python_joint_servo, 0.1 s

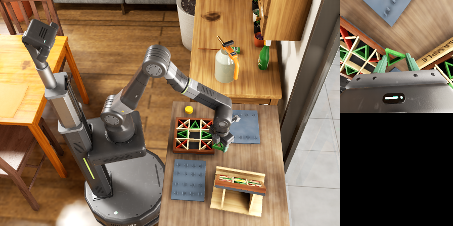R joints 21 40 82 0 58 -52, 521 -250 892, 0 0 -100, 51 -86 1, 52. Torso joints 405. Base. Camera 206 -1106 2343, 7 60 -79, 98 -18 -6
arm.servo_j([0.369, 0.696, 1.427, -0.004, 1.013, -0.904])
arm.gripper.move(0.052)
torso.move(0.405)
base.move(0.000, 0.000, 0.000)

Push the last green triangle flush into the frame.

arm.servo_j([0.366, 0.655, 1.503, 0.001, 0.986, -0.739])
arm.gripper.move(0.042)
